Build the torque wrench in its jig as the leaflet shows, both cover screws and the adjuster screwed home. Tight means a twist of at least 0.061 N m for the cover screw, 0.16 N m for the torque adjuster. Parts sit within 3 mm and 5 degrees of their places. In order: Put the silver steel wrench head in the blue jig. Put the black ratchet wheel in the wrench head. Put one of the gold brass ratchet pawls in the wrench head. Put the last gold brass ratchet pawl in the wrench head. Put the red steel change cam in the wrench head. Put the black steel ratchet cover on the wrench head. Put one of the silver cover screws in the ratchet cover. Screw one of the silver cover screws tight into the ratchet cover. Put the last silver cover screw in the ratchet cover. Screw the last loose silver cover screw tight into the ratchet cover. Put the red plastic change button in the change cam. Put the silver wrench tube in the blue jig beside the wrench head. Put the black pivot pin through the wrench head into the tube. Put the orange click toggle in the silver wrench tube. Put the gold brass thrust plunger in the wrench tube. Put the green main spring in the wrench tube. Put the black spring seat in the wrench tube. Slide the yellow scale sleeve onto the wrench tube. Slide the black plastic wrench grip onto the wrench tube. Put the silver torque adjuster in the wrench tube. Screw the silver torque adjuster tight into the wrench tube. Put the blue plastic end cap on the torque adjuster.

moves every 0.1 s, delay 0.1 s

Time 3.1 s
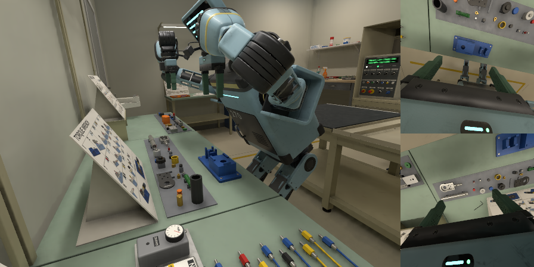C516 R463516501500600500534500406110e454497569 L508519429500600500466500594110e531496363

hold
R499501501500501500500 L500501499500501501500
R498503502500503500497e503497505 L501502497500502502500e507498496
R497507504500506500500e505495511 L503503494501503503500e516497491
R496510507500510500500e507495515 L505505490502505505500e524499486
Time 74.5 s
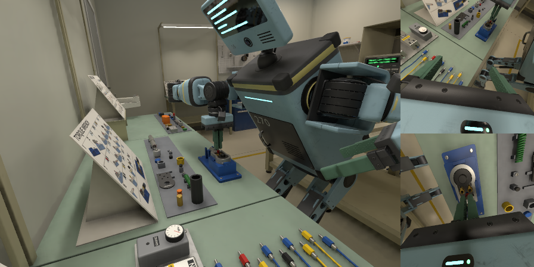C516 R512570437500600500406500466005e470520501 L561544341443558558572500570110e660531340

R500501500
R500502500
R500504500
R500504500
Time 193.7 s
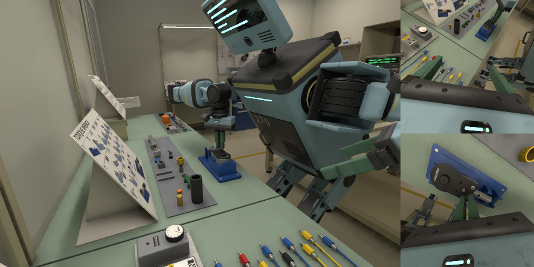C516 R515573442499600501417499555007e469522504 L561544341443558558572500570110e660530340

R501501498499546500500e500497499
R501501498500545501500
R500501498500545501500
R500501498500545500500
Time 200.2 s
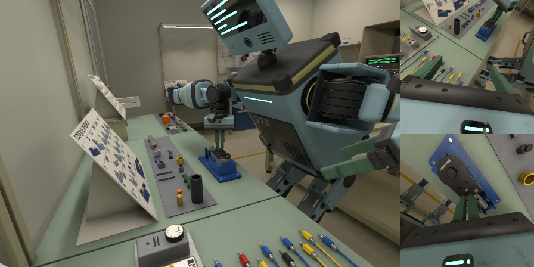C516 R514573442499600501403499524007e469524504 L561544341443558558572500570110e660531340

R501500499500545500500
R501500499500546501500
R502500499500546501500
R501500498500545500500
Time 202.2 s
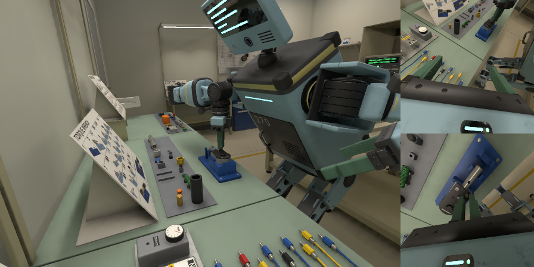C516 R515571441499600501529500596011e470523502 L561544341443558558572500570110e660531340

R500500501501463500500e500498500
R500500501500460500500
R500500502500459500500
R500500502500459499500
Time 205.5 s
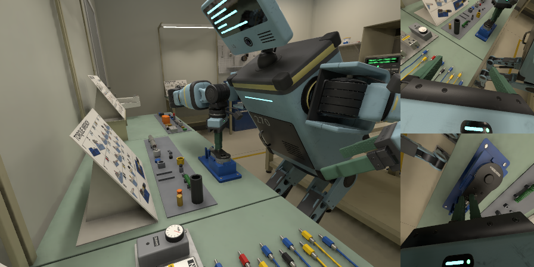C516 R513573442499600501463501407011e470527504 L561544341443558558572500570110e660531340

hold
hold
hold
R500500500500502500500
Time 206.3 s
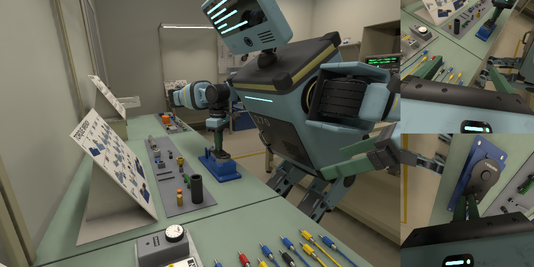C516 R513573442499600501443501418007e470527504 L561544341443558558572500570110e660531340

R502500501499545500500
R502500501500546501500e500497500
R502500501500545500500e500496499
R502500500500545500500
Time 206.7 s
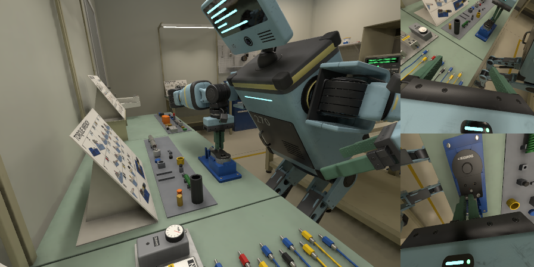C516 R514573442499600501404500472007e470527504 L561544341443558558572500570110e660530340

R502500500500545501500
R502500500500545501500
R502500499500546500500
R502500499500546500500
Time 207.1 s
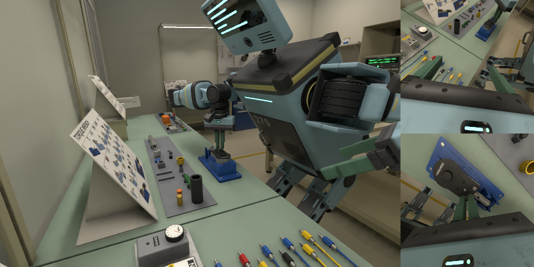C516 R515573442500600501408499540007e470527504 L561544341443558558572500570110e660531340

R502500499500545501500
R502500498500545501500e500497498
R501500498500545500500e500497499
R500500498499545500500e500498499
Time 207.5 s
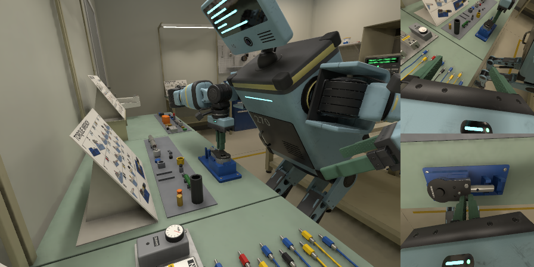C516 R515573442499600501456499590007e470527503 L561544341443558559572500570110e660531340

R500500498499546501500
R500500498500544501500
R500500498500535500500
R500500498500526500500
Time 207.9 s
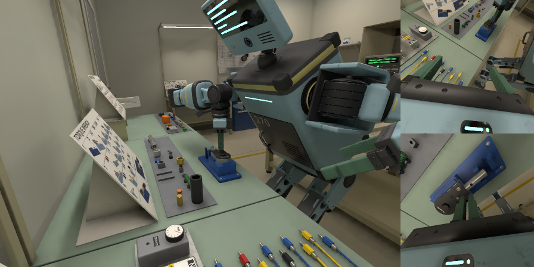C516 R515573441499600501521499598007e470526502 L561544341443558558572500570110e660531340

R500500499500514500500
hold
hold
R500500499499500500514
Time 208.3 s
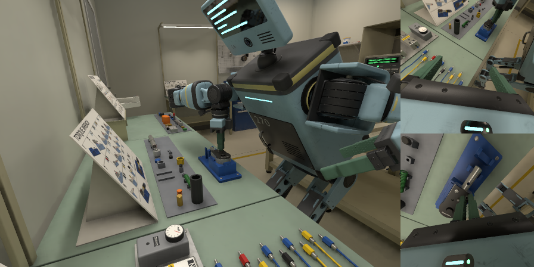C516 R515573441500600501538499593007e470526502 L561544341443558558572500570110e660531340

R500500499500500500504
hold
R500497499
R500494501499498500500
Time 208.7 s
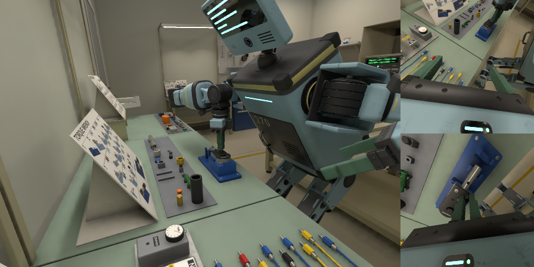C516 R515573441500600501538499593011e470526501 L561544341443558558572500570110e660531340

R500494501499490500500
R500497501500480500500
R500499501501468500500
R500500502501459499500
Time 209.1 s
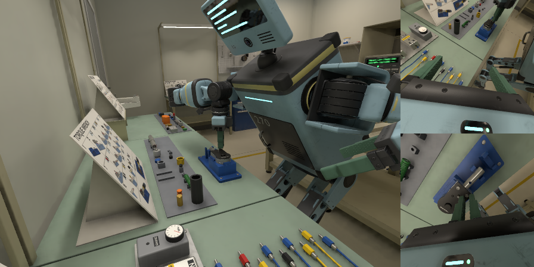C516 R515571441499600501516499599011e470525502 L561544341443558558572500570110e660531340

R500501502500456499500e500500503
R500500502500455500500e500499503
R499500502500454500500e500500502
R499500501500454499500e500501502
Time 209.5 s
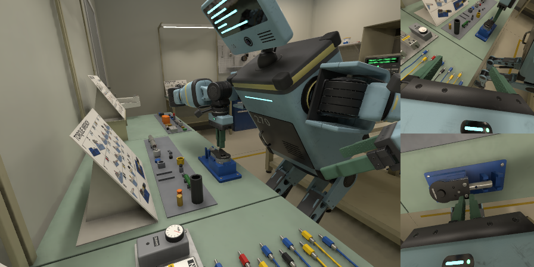C516 R515571442499600501451499587011e470526503 L561544341443558558572500570110e660530340

R499500501500455499500
R498499501500455500500
R498500501500454500500
R499500501500455500500
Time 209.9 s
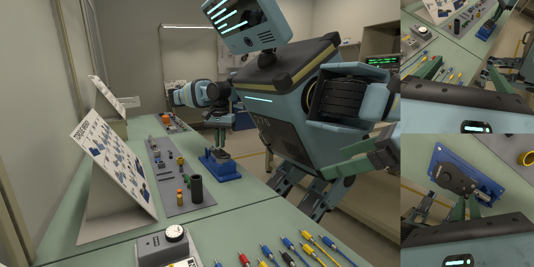C516 R514571442499600501406499535011e470526504 L561544341443558558572500570110e660531340

R498501501500455500500
R498501500501455499500
R498500499501455499500e500498500
R498500499500454500500
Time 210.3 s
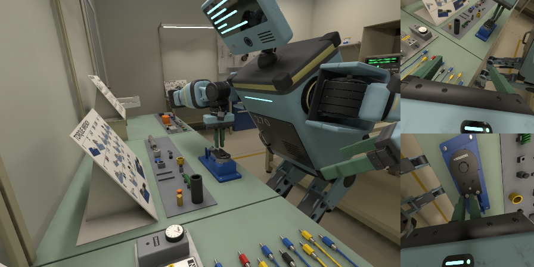C516 R514571443500600501406500467011e470528504 L561544341443558558572500570110e660531340

R499500499500454500500
R499500499500456499500
R499500498500465499500
R500500499500475500500
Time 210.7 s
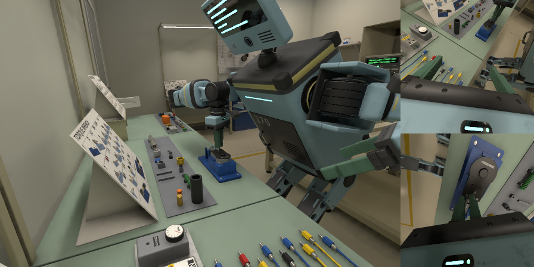C516 R513571442500600501447501415011e470528504 L561544341443558558572500570110e660531340

R500500499500486500500
hold
R500500500
hold
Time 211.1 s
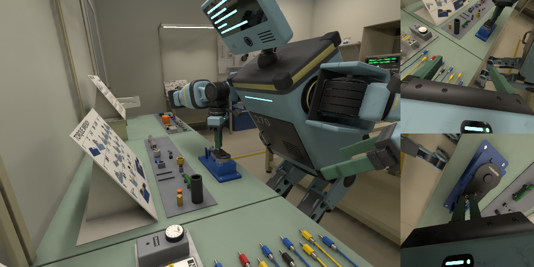C516 R513571442500600501463501407011e470528504 L561544341443558558572500570110e660531340

hold
R500501500
R499503500
R499504500
R500504500
R500503501
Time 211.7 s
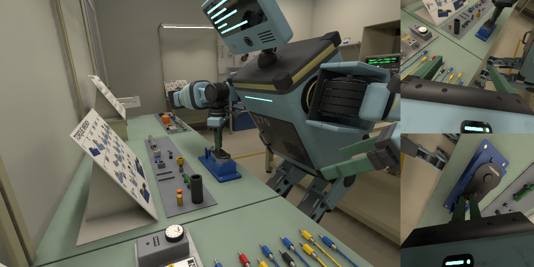C516 R513572442500600501462501407011e470529504 L561544341443558558572500570110e660531340

hold
hold
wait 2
R500500500500500500489
hold
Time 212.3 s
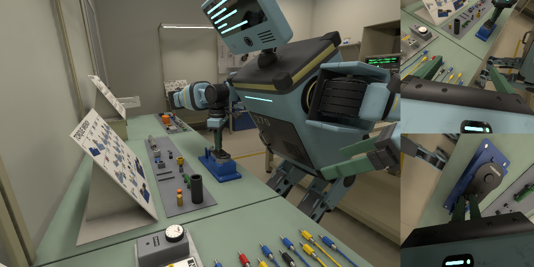C516 R513573442500600501462501407011e470529504 L561544341443558558572500570110e660531340

hold
hold
R500500500500502500500
R500501500500510500500
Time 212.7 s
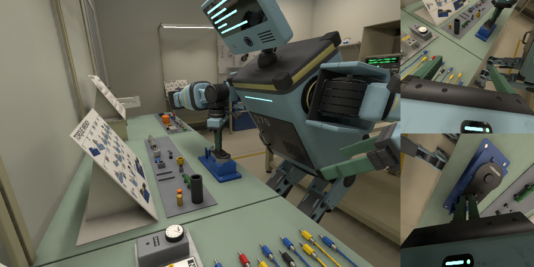C516 R513573442500600501462501407007e470529504 L561544341443558558572500570110e660531340

R501501500500519500500
R501501501500531501500e500498500
R501501501500541501500e500497500
R502501501500545500500e500499500
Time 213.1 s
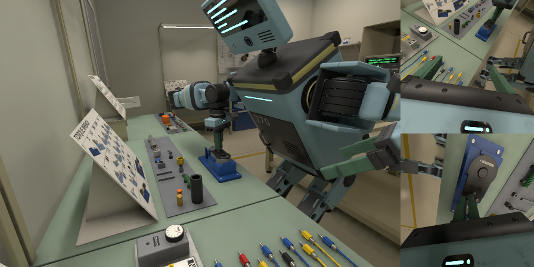C516 R513573442499600501431500428007e470529504 L561544341443558559572500570110e660530340

R502501500499546500500
R502501500499546501500
R502501500500545501500
R502501499500545500500
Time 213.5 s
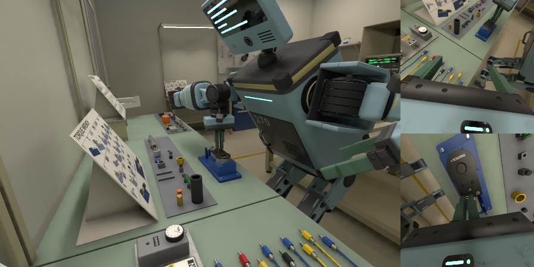C516 R514573443499600501401499489007e470529504 L561544341443558558572500570110e660530340

R501501499500546500500
R501501499500546500500e500498499
R501501498500546501500
R501501498500545501500
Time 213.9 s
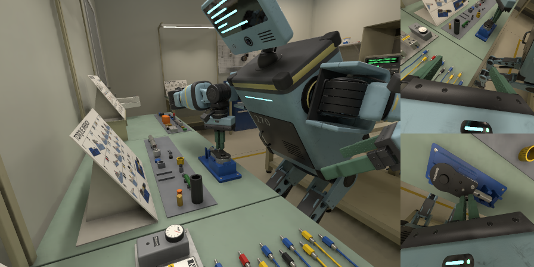C516 R515573442500600501417499556007e470529504 L561544341443558558572500570110e660530340

R501501498499545501500
R500501498499545501500
R500501498500545500500
R500501498500546500500e500499498
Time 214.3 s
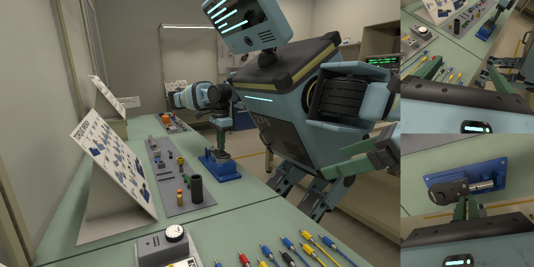C516 R515573442499600501472499596007e470529503 L561544341443558558572500570110e660530340

R500501498500544501500e499498499
R500501499500535501500e500499499
R499501499500525500500
R499501500500514500500
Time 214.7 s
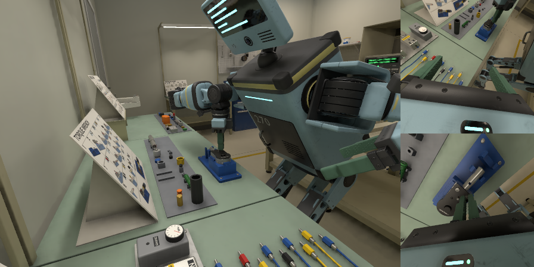C516 R515573441499600501530499595007e470529502 L561544341443558559572500570110e660530340

hold
hold
R500501500500500500514
R500501500500500500504
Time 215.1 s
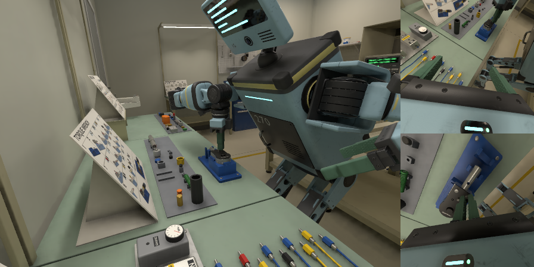C516 R515573441500600501538499593007e470529502 L561544341443558559572500570110e661530340

R500500500
R499497499
R499494500500498500500
R500494501500490500500
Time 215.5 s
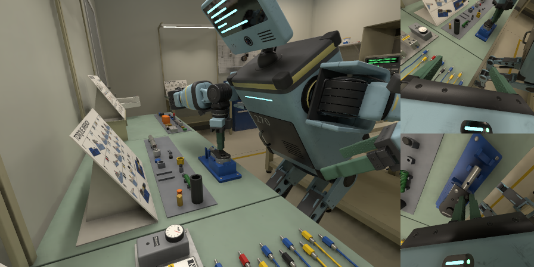C516 R515572441500600501538499593011e470529502 L561544341443558558572500570110e661530340

R500497501500480500500
R500499501500468500500
R500500501500459500500
R500500501500455499500
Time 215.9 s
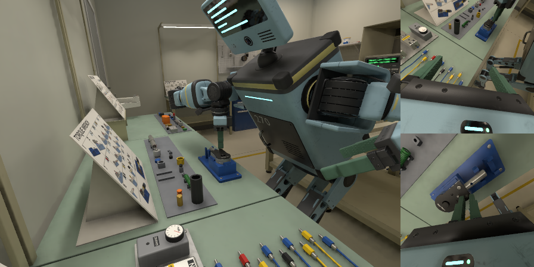C516 R515571442499600501501499600011e470528502 L561544341443558558572500570110e661530340

R500500501500454499500e499496501
R500500501500455500500e498484503
R499499502500455500500e500486503
R499499502500454500500e500495503
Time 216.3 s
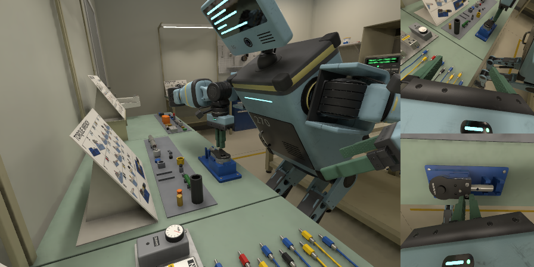C516 R515571442499600501436499577011e470525503 L561544341443558558572501570110e660531340

R499501502501454499500e500502502
R498500501501455499500e500502501
R497500500500455500500e500502502
R498501500500455500500e500502502
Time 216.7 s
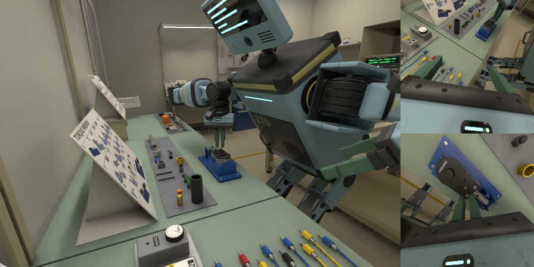C516 R514571443500600501402499518011e470524504 L561544341443558558572500570110e660530340

R498501500500455499500e500501501
R498501499500454499500
R498500499500454500500
R499499499500455500500
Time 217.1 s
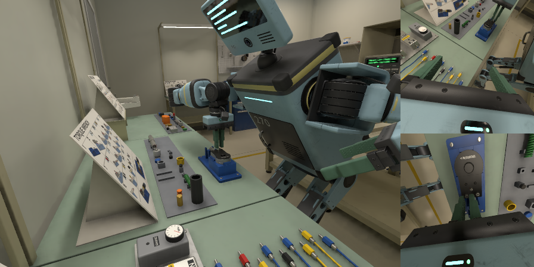C516 R513571442500600501413500450011e469525504 L561544341443558558572500570110e660531340

R500500499500457499500
R500500499500464499500
R499500499500474500500
R499500500500486500500
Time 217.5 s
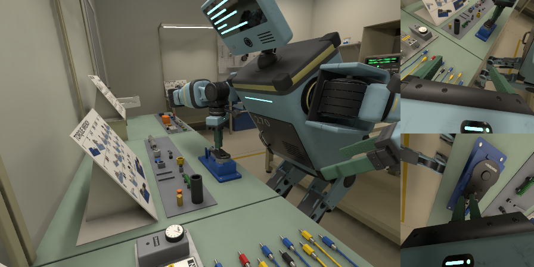C516 R513571442500600501456501410011e469527504 L561544341443558558572500570110e660531340

R500500500
hold
hold
R500501500
R500503500
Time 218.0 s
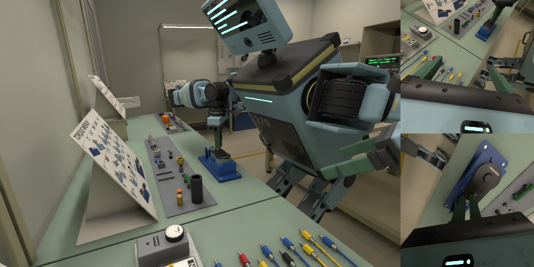C516 R513571442500600501463501407011e469527504 L561544341443558558572500570110e660531340

R500504500
R500503500
R500502500
R500502500
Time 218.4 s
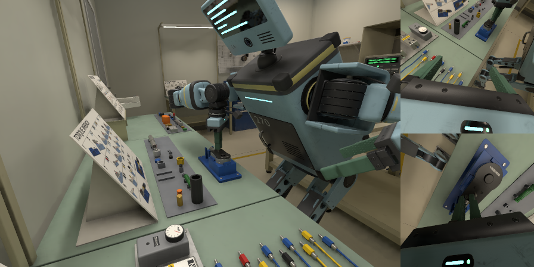C516 R513572442500600501462501407011e470528504 L561544341443558558572500570110e660531340

hold
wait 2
R500500500500500500489
hold
hold
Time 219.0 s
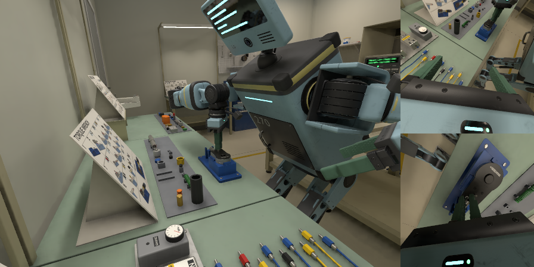C516 R513573442500600501462501407010e470528504 L561544341443558558572500570110e660531340

hold
R500500500500502500500
R500500500500510500500e500496500
R501501500500519500500
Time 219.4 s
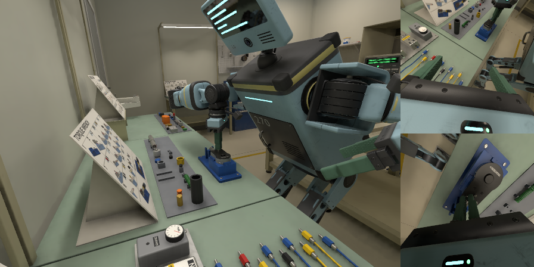C516 R513573442500600501461501408007e470528504 L561544341443558558572500570110e660531340

R501501501500531501500
R501501501500541501500
R501501501500545500500
R501501501500546500500
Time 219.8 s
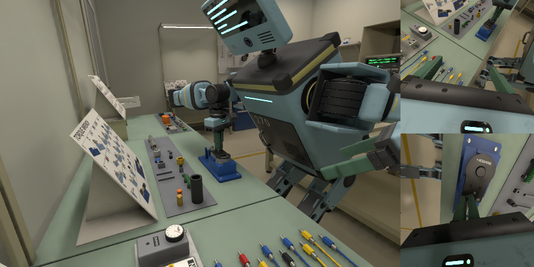C516 R513573442499600501425500434007e470527504 L561544341443558558572500570110e660531340

R501501501500545501500
R501501500500545501500e500498499
R502501500500546501500e500497499
R502501500500546501500e500499499
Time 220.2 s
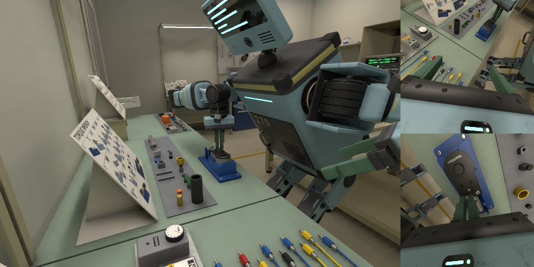C516 R514573442500600501400500498007e470527504 L561544341443558558572500570110e660531340

R501501499500545500500e500500499
R501501499500545500500
R501501499500545501500
R501501499500545501500
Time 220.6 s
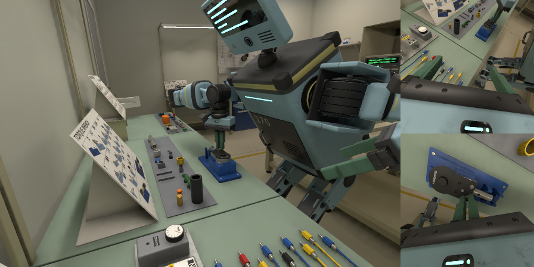C516 R515573442500600501422499562007e470527504 L561544341443558558572500570110e660531340

R501501499500545501500
R501501499500546500500
R500501499500545500500e500498499
R500501499500544500500
